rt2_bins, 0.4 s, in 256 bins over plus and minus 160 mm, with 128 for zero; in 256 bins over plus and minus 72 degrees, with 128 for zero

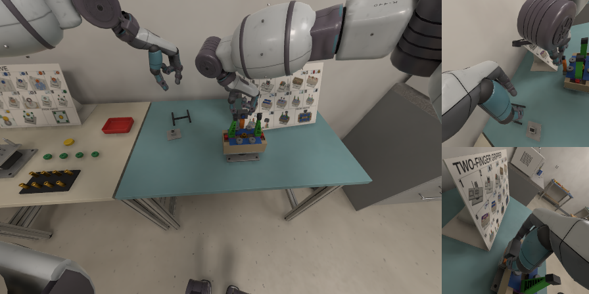R 722 16 171, 2 -2 -100, 24 -97 2, 29, tips 21 24 153, 22 90 155, 9 56 78. L 678 286 298, 0 0 -100, -90 44 0, 19, tips 21 -31 153, 22 -86 155, 8 -54 92. Base. Head 11 51. Camera 203 14 560, 62 12 -77, 18 -98 0

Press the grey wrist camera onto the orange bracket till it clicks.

0 124 115 169 128 129 145 174 128 125 128 128 133 128 128 127 137 128 128 128 128 128 128 216 128 128 128 128 128 128 128 128 128 128 128 128 128 128
